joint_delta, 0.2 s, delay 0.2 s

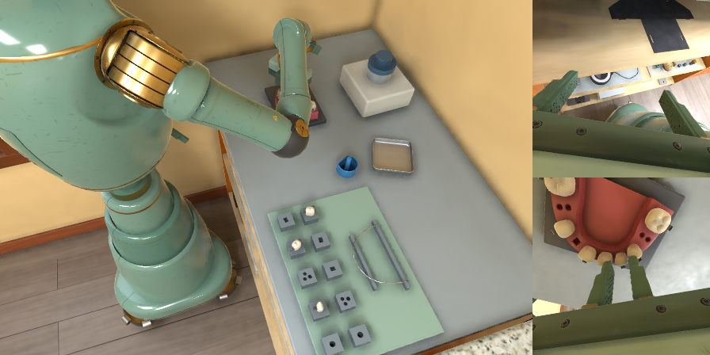R joints 38 34 -44 97 92 -126 85, 443 -228 962, 0 0 -100, 0 -100 0, 21. L joints -11 21 -36 97 -143 38 -53, 267 32 804, 32 -69 -65, -86 -50 11, 110. Torso joints 463. Base. Camera -229 -713 1787, 42 36 -83, 64 -77 -1

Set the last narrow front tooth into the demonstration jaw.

R502544501551549481543502 L500500500500499500500500 B500500500
